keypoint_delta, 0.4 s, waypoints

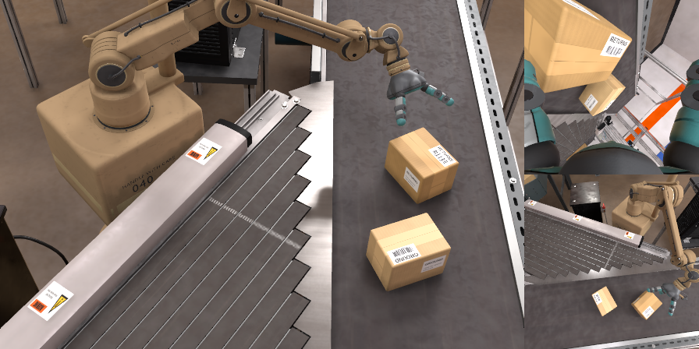R 403 1237 1311, 36 64 -68, 30 -77 -57, 133, tips 0 -90 114, 78 45 114, -77 44 115. Camera 1417, -1 75 66, 100 1 0

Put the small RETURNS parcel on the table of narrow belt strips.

R509538485481509530496536505t500500500i500501500m499501499
